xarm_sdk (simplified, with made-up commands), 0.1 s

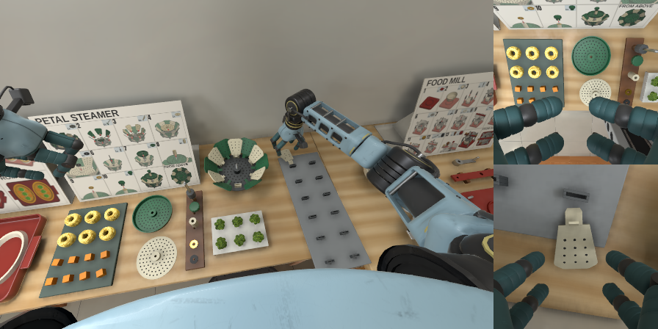R 559 -232 46, 5 1 -100, -23 97 0, 57, tips 18 -37 131, 19 36 131, -19 36 131, -19 -36 131. L 368 322 322, 0 0 -100, 0 -100 0, 20, tips 19 18 109, 19 -18 109, -19 -18 109, -19 18 109. Base. Head -9 57. Camera 123 -10 643, 53 -8 -84, -15 -99 0
right.set_servo_cartesian([559.0, -232.0, 46.3, -180.0, 3.0, -166.6])
right.set_gripper_position(435)
right.move_thumb(18.4, -37.0, 130.8)
right.move_index(18.6, 36.4, 130.9)
right.move_middle(-18.6, 35.8, 131.4)
right.move_ring(-18.6, -36.3, 131.1)
left.set_servo_cartesian([367.6, 322.5, 321.8, -180.0, 0.1, 0.0])
left.set_gripper_position(150)
left.move_thumb(18.6, 17.8, 108.9)
left.move_index(18.6, -18.1, 109.2)
left.move_middle(-18.6, -18.1, 109.2)
left.move_ring(-18.6, 17.7, 109.2)
base.move(0.0, 0.0, 0.0)
head.move(-8.7, 57.2)

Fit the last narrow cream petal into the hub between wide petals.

right.set_servo_cartesian([561.0, -231.7, 44.8, -179.9, 3.0, -166.6])
right.set_gripper_position(437)
right.move_index(18.6, 36.7, 130.9)
right.move_middle(-18.6, 36.1, 131.4)
right.move_ring(-18.6, -36.7, 131.1)
left.set_servo_cartesian([367.7, 322.5, 321.8, -180.0, 0.1, 0.0])
left.set_gripper_position(151)
left.move_thumb(18.6, 18.0, 109.0)
left.move_index(18.6, -18.4, 109.3)
left.move_middle(-18.6, -18.4, 109.3)
left.move_ring(-18.6, 18.2, 109.6)
base.move(-0.1, 0.2, 0.0)
head.move(-8.6, 57.2)
